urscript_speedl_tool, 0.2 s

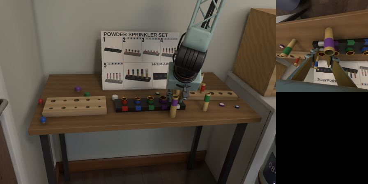R 207 516 904, 6 79 61, -100 1 9, 34. Base. Camera 1368, 3 48 87, 100 -6 0

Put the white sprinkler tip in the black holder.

speedl(in_tool([-0.001, 0.004, 0.003, -0.03, -0.02, 0.02]), a=5)
rq_move(185)
set_base([0.000, 0.000, 0.00])
